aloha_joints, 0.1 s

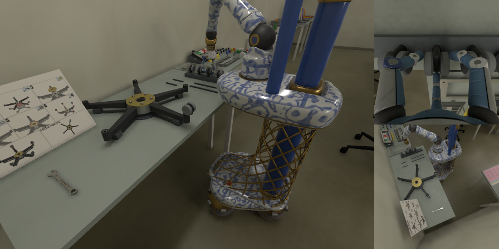R joints 18 49 -21 97 26 38 -24, 467 -274 846, 0 -1 -100, 87 -49 0, 57, tips 0 -37 147, 31 19 147, -31 18 146. Torso joints 577. Base. Camera -193 917 1296, 50 -66 -56, -81 -58 -3
[0.318, 0.863, -0.372, 1.692, 0.452, 0.670, -0.416, 0.40, 0.000, -0.037, 0.147, 0.031, 0.019, 0.147, -0.031, 0.018, 0.146, 0.577, 0.000, 0.000, 0.000]

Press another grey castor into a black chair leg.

[0.318, 0.863, -0.372, 1.693, 0.452, 0.670, -0.416, 0.38, 0.000, -0.037, 0.147, 0.032, 0.018, 0.147, -0.027, 0.016, 0.147, 0.577, 0.000, 0.000, 0.000]
